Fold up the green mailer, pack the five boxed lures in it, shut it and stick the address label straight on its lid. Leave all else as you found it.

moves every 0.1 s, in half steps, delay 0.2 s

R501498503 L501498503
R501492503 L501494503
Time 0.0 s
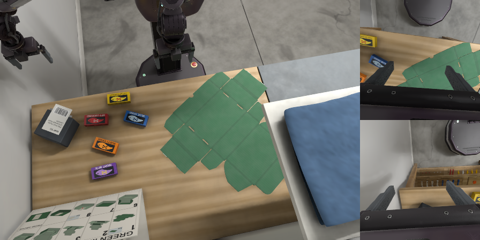C570 R360725388500600500597500522110e430621394 L498709379500600500597500522110e564628413

R501478503e500482500 L503480504e498482499
R503462504e498466499 L503462504e498466499
R503454504e500458500 L501454503e496458498
R503456504e498460499 L500456504e496460498
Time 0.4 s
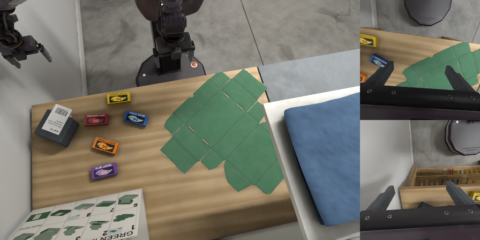C570 R360721388500600500597500522110e430617394 L498705379500600500597500522110e564624414

R501462503e495464496 L501464503e497462496
R501478503e494476493 L501480503e498476495
hold
hold
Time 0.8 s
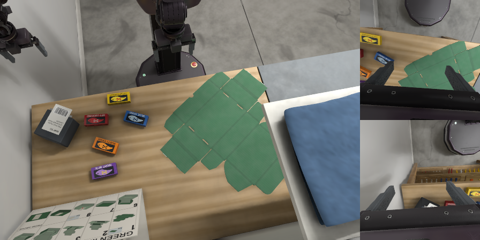C570 R360713388500600500597500522110e430609394 L498697379500600500597500522110e564616413

R501498503
hold
L503498504
Re497496507
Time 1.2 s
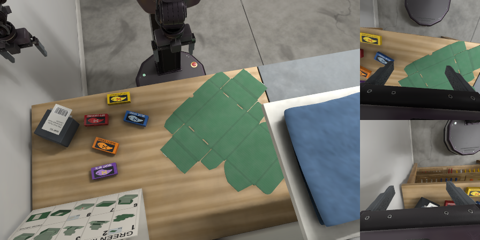C570 R360713388500600500597500522110e430609394 L498697379500600500597500522110e564616413

Re493488519
Re491482524
R507498499499498502500 L505502504500492500460e499496502
R517498493497494501500 L510514507500470500460e501488512
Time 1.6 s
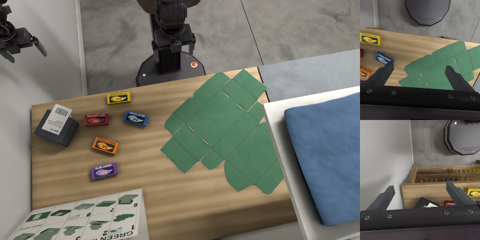C570 R360713388500600500597500522110e429606397 L498697379500600500597500522110e564616413

R534498481495486502500 L516522508500450500460e506490512
R556498462490476502500 L519524511500438500500e512506499
R576498448488466503500 L519526511499434502460e517518488
R592500437484460506500 L518526509499430502460e513510495
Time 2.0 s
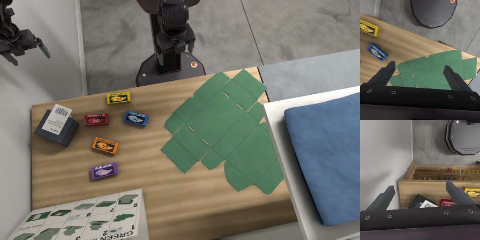C570 R367713383499600496594502533110e435606398 L500702380500600500584499554089e566615415

R599500432484458506500 L518524509500424500460e509510495
R599500432485458504500 L517524510500420500460e512520488
R598500434483456503500e557500516 L515526511500416500460
R596502433482456505500e550500520 L515524511500412500469e513518491
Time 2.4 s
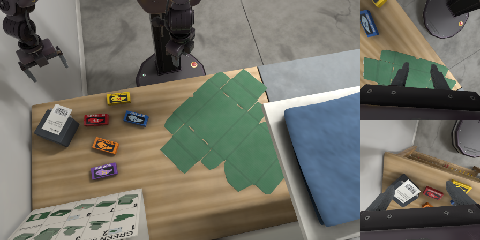C570 R388714368498599484579511560110e452605399 L504708381500600500541500591031e570619413

R597500431482456505500 L515524511500410500500e511510496
R599498432483458503500 L517524510500408500500
R597498436485460504500e529500518 L517526510500406500500
R592498442485462504500e509490524 L516526508501404498500e512520493
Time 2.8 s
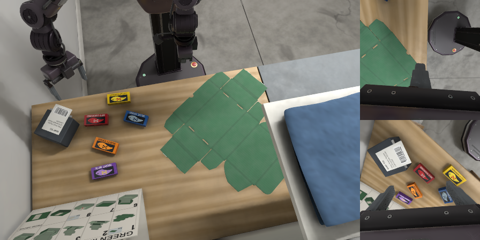C570 R410714352502596472554523581110e463606403 L507713383500600501474499596000e574623411

R576496452488468503500e498486519 L515526510501404498500e508508497
R549496468490478502500e497494507 L515524511499404497500e513516495
R526498483493488501500 L515524511500402500500e518528491
R512500494 L515526510500402500500e520528492
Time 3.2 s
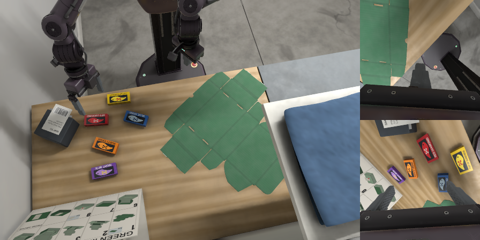C570 R426714341507593464533531589110e465604408 L511720385500600501416500554000e577626410

R504498500500498500500 L516526508501404498500e510512498
R501498503 L515524510501404498500e510512498
L515524510501406498500e516524494
L515526510500408500500e521534492
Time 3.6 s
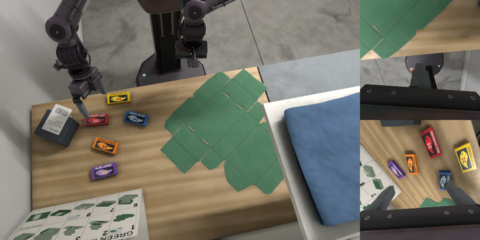C570 R428714340508593464531532589110e465604408 L514725386500600502402500482000e580631409

L514530509500410500500e517534493
L512532508501414498500
L508534506501418498500
L505534504501422498500
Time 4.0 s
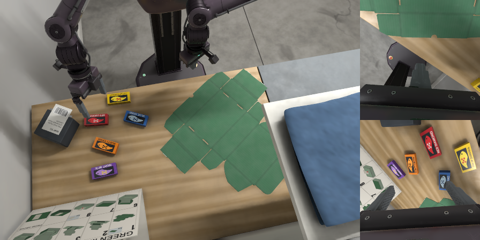C570 R428714340508593464531532589110e465604408 L517732388499600502436501423000e584638407

L503532504501424498500e494510493
L501526503499428497500e494498495
L501520503499434497500e496508494
L501514503500440500500
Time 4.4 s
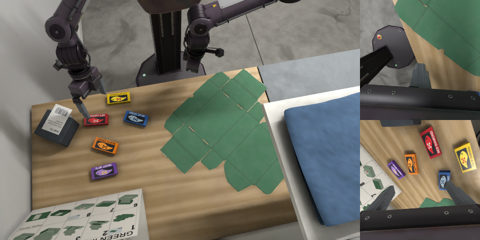C570 R428714340508593464531532589110e465604408 L518739388499600502489502401000e583642405

L501508503500454500500
L502502501500476500500
L501500503
hold
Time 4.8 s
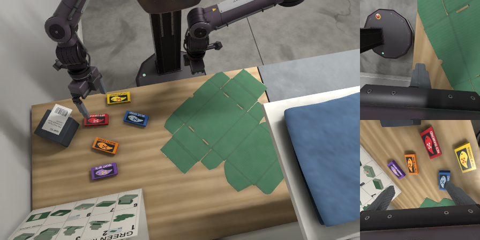C570 R428714340508593464531532589110e465604408 L518742388499600502523502403000e584645405

hold
hold
R501498503
R502496505 L501498503
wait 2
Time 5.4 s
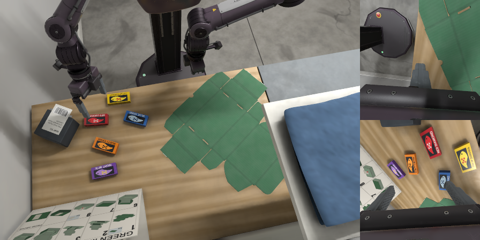C570 R428714340508593464531532589110e465604408 L518742388499600502523502403000e584645405

L501498503
hold
hold
R498498499
R492496489495500502500
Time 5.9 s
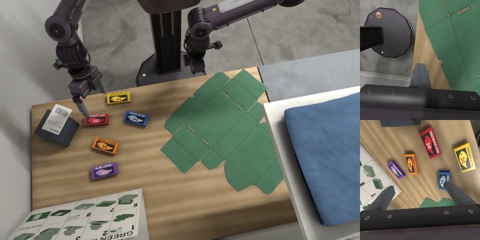C570 R428714340508593464531532589110e465604408 L518742388499600502523502403000e584645405

R484492473488498503500e498510481
R474486457482498505500e500516471
R461482442477496507500e499522464
R452476428471494510500e497528459
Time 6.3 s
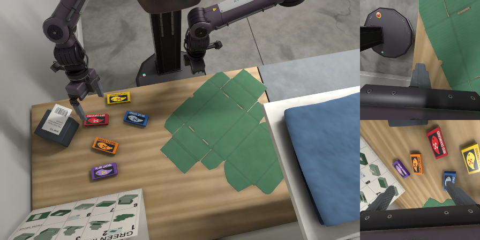C570 R424713334506590456529540587110e465606405 L518742388499600502523502403000e584645405

R444468418466494515500e499534455
R438458411460492519500e499540451
R437450408458486522500e497548445
R437440408457482526500e496558443
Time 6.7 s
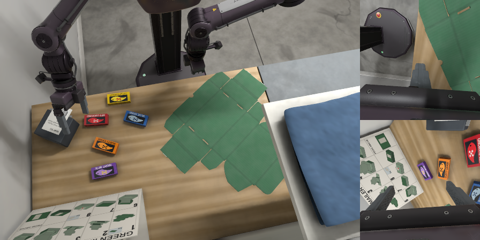C570 R412706316500576435519563575110e464613395 L518742388499600502523502403000e584645405

R444432409453480529500e497564445
R457428413453476533500e496570447
R473428421454470536500e495576449
R494430429457466535500e493584450
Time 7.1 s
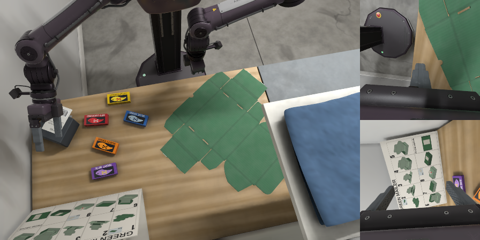C570 R399692295498551414492586551110e463626383 L518742388499600502523502403000e584645405

R518438435459460534500e491584458
R541452446462456533500e489588464
R559468460466454530500e490588471
R574484471470452526500e487588476
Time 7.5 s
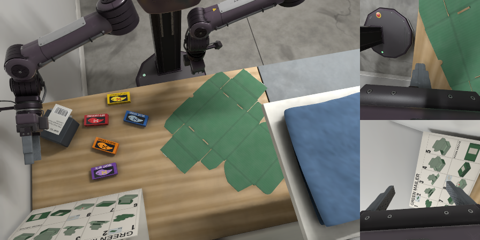C570 R402680280516525405459590516110e461644374 L518742388499600502523502403000e584645405

R586500483474452521500e490584484
R591516495481452517500e487580490
R593528504485452513500
R588536511489456508500
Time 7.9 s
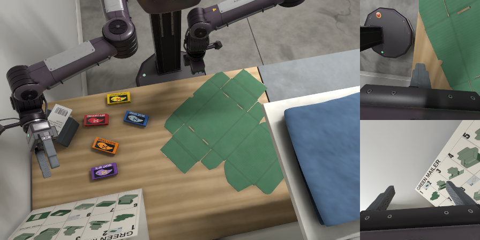C570 R420680274547513413444581482110e459663370 L518742388499600502523502403000e584645405

R580540518491460505500
R571542523494466504500
R561540525496472503500e489538504
R550532521498478499500e486526502
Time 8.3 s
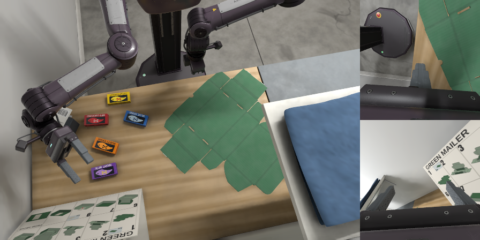C570 R437689277571511430449577461110e457678371 L518742388499600502523502403000e584645405

R533524518498484499500e488518501
R522514515500488500500e493508501
Re496500500
R504498506
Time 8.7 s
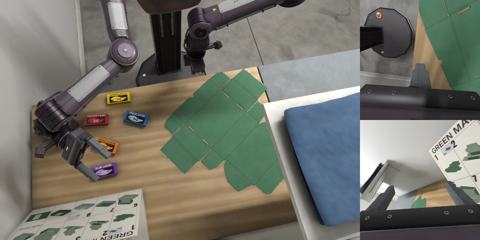C570 R445695280579511440455576454110e455684372 L518742388499600502523502403000e584645405

R502498505
L501498503
hold
hold
hold
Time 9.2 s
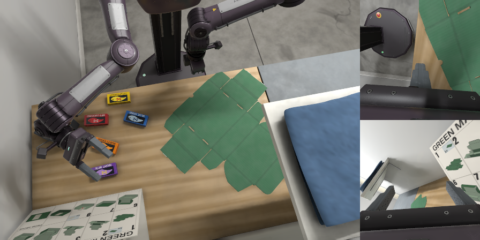C570 R446696280580511440455577454110e455684372 L518742388499600502523502403000e584645405

R501496507
hold
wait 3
R503496504498498504500
R504494502493496510500
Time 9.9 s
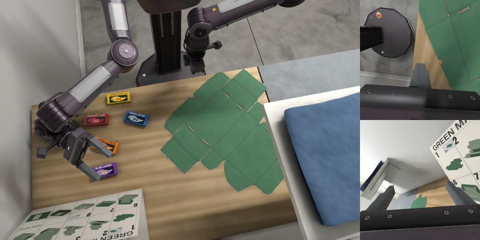C570 R446695280580511440455577454110e456684372 L518742388499600502523502403000e584645405

R504490502490494517500
R506488501486492524500
R507486499483490532500
R510484498480486537500
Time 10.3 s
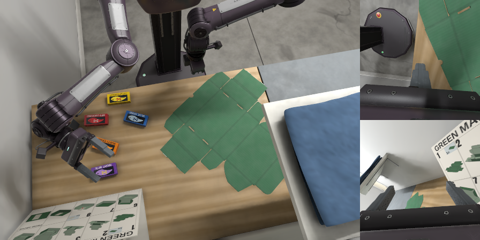C570 R446694280581517443448567446110e455684372 L518742388499600502523502403000e584645405

R511482496477484544500
R512480494474480550500
R516478494472476553500e501492498
R519476493468474558500e506494501
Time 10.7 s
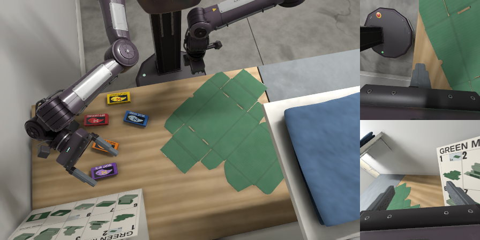C570 R449691278579535449439537430110e454683371 L518742388499600502523502403000e584645405

R522474491465470563500e503494499
R528472489464466567500
R532472489463464569500
R536472489463460573500
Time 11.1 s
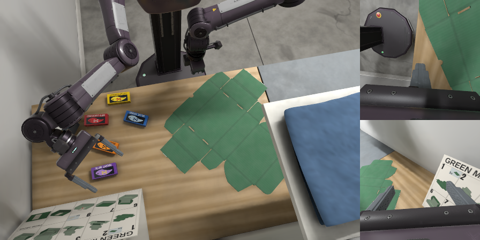C570 R453685275567559455452488413110e455683371 L518742388499600502523502403000e584645405

R543476489464454576500
R549478490466450577500e502498501
R557482492467448578500
R564488495469444578500
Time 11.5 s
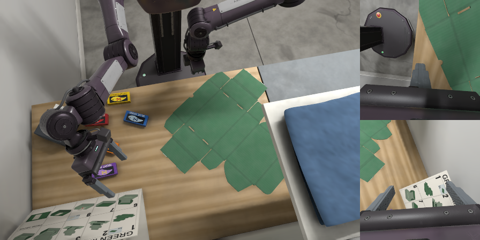C570 R462680271541579455504450414110e455683371 L518742388499600502523502403000e584644405

R570496498471440579500
R572506501476438579500
R574518507480438579500
R574530511485438579500
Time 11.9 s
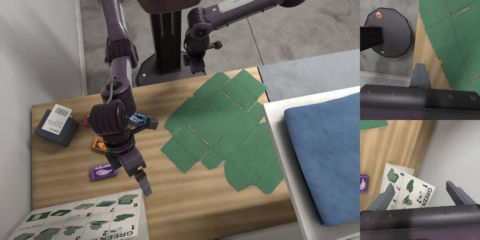C570 R478680270511586449570457442110e456683372 L518742388499600502523502403000e584644405

R570540516488438576500e500504500
R564550519493438576500e500500500
R556562522498438574500e502500501
R550568526503442572500e505502503
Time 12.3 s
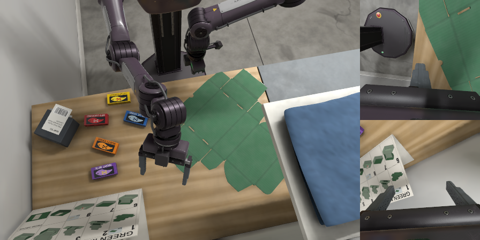C570 R494689273485579440599508487110e455685372 L518742388499600502523502403000e584645405

R539572530507446570500e505502503
R527576531509448564500e502500501
R516578532513452561500e502502501
R505576531514458560500e505502503
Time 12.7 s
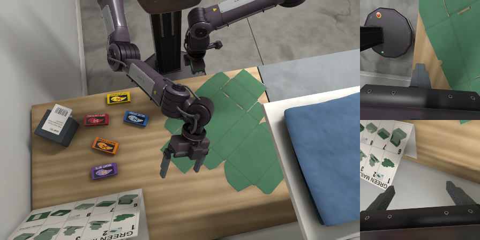C570 R503705278472570434576558529110e455687373 L518742388499600502523502403000e584645405

R497570530514462555500e504500500
R491564529513466551500e502500501
R485558526513472546500e504500502
R482550525514476540500e505500503
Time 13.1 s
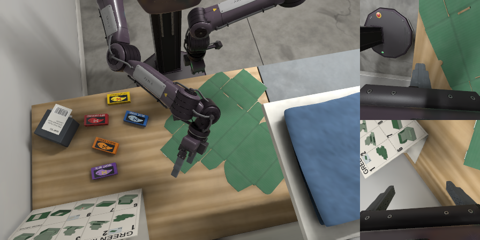C570 R503722284463562431532579553110e455689373 L518742388499600502523502403000e584645405

R481542522512480535500e504500500
R482532518511484528500e504498500
R486524515509488522500e506498501
R488518512506492516500e504498500
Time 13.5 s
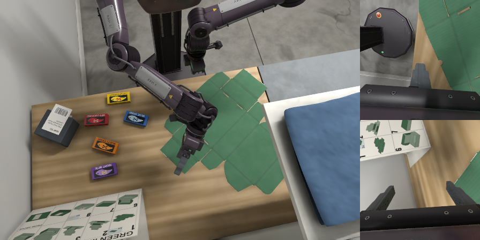C570 R499732288458557430501578563110e455689373 L518742388499600502523502403000e584645405

R491510509504496511500
hold
hold
hold
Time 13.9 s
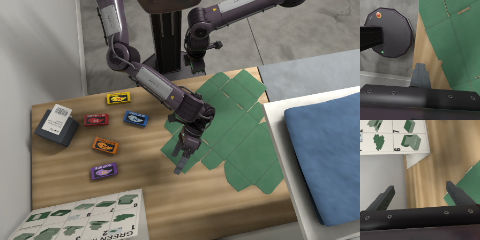C570 R498735290456556430492575565110e455690373 L518742388499600502523502403000e584645405

hold
hold
R498498504
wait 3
R504496502499498497500
R513492500499494493500
R527486499498488490500e499478493
R539482501500484487500e500472491
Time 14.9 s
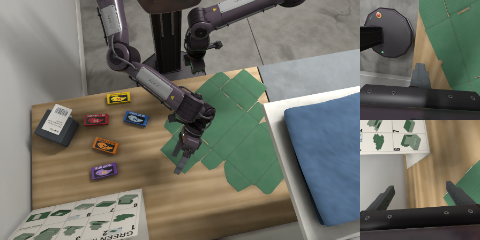C570 R499734289457556429492576565110e454689373 L518742388499600502523502403000e584645405

R550478502501482483500e500470491
R560478509502478481500e498466490
R566478516505474480500e494460488
R565482526510472478500e492452489
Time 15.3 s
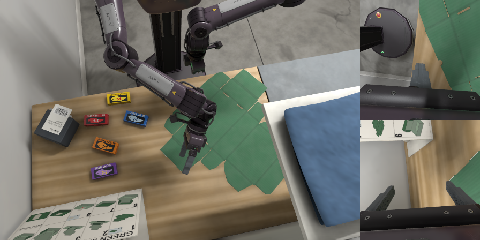C570 R509731289473560425493577564110e453683371 L518742388499600502523502403000e584645405

R562488538514470480500e487448490
R553496547518472484500e489450490
R540504559526474488500e492444494
R525510568530476492500e489446495
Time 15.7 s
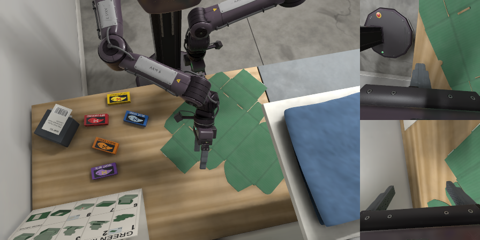C570 R523728295499568427489572568110e451672369 L518742388499600502523502403000e584645405

R507516574533480496500e486448498
R489522579536486499500e484450501
R472524577538490505500e488452503
R462522575537494506500e489454504
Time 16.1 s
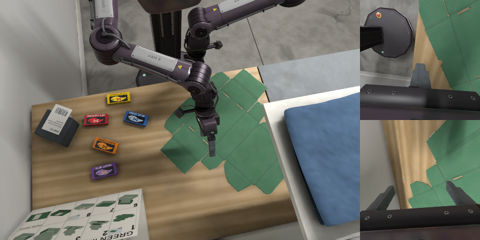C570 R527731310513583446481556580110e447660368 L518742388499600502523502403000e584645405

R455518572536500508500e491462505
R451516565532502511500e493468506
R454510555526502510500e495470506
R461506545523504509500e497476505
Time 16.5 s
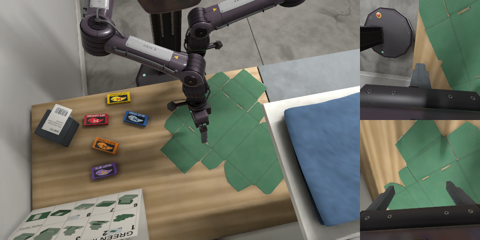C570 R519736326510595470476531592110e444651369 L518742388499600502523502403000e584645405

R468504534517504506500e498484504
R478502523512504503500e502494501
R490500513505502503500e504500500
Re506500501
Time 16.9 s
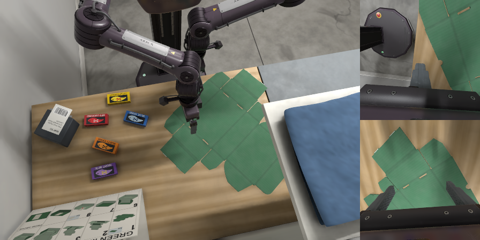C570 R510738335504599485477516596110e442646370 L518742388499600502523502403000e584645405

hold
hold
hold
hold
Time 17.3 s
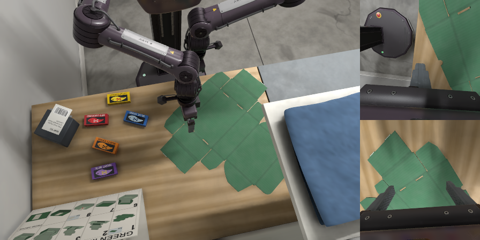C570 R510738335503599486477514596110e442646370 L518742388499600502523502403000e584645405

hold
R500500500
hold
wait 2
B500498503
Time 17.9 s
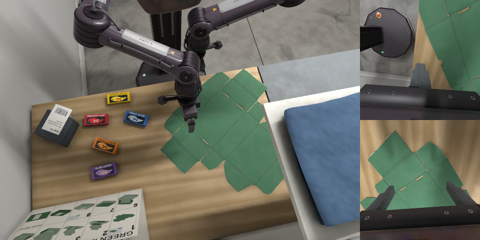C570 R510738335503599486477514596110e442646370 L518742388499600502523502403000e584645405

B502491513
B504482527
B507473540
B509465551
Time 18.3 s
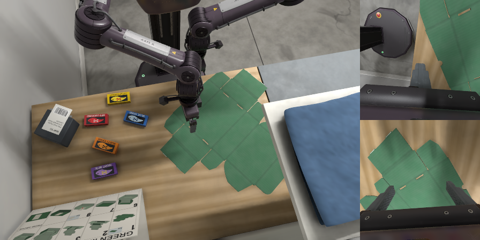C570 R513738335503599486473514595110e443646367 L518741388499600502527502404000e583645407

B511459561
B512456567
B513454570
B513453571
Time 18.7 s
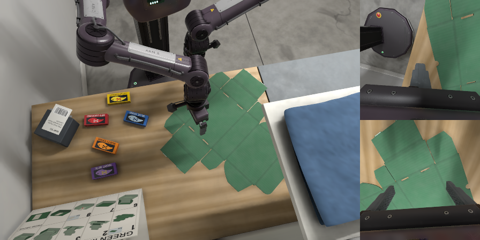C570 R521738331506599487457514589110e447646351 L517742385499600502544502410000e578645416

B513454570
B512457565
B510463557
B508469547
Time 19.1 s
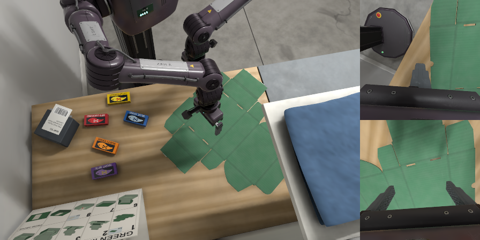C570 R532738330509599489439514578110e456646334 L517742382498600501562502422000e570645425

B506477534
B503486521
hold
hold
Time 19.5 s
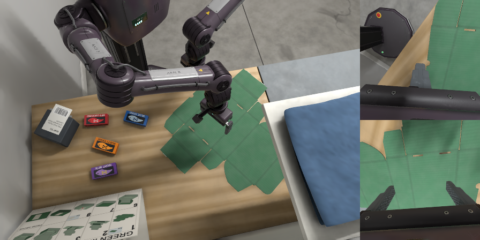C570 R538738330510599490430514570110e462646325 L517742380498600501570502429000e565645429

hold
R499498502
hold
hold
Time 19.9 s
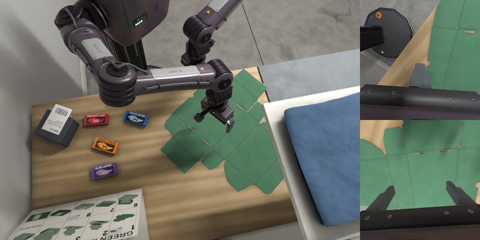C570 R538738331510599490430514570110e462646326 L517741381498600501570502429000e565645429

hold
hold
R499500502
R505510498502500501500 L499504502
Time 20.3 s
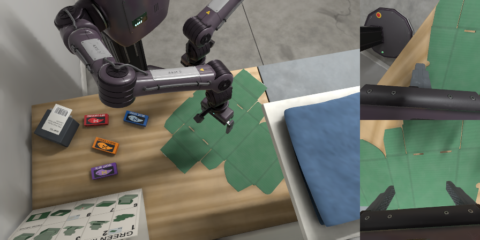C570 R538738331510599490430514570110e462646326 L517742380498600501570502429000e565645429

R515526496503500504500 L500508500
R528550493507500508500 L500516500
R538568489509500509500 L500526500
R536574490509500509500 L501536498
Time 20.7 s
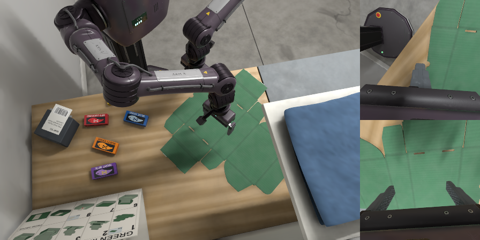C570 R542744330506600493430510571110e467650328 L517744380498600501570502429000e565646429

R528568493508500506500 L499542497
R516548494505500504500 L496544498
R506528496 L496544500
R500518500 L497536501499500497500
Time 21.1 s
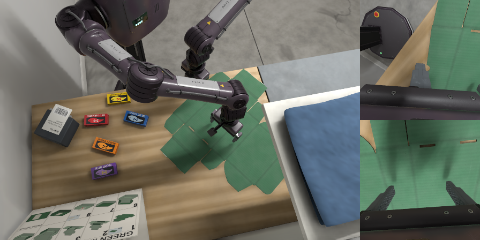C570 R549759327500600499430501571110e478662336 L517753379498600501570502429000e565652426

R497518501 L500528500
R497516501 L500522500
R497512501 L500516500e498508495
R497510501 L500508500e499500497
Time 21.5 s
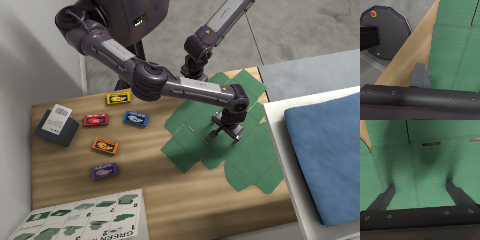C570 R549763327500600499430501571110e480665338 L518760379499600501570501429000e564656424

hold
L500500500
hold
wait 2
L500508500
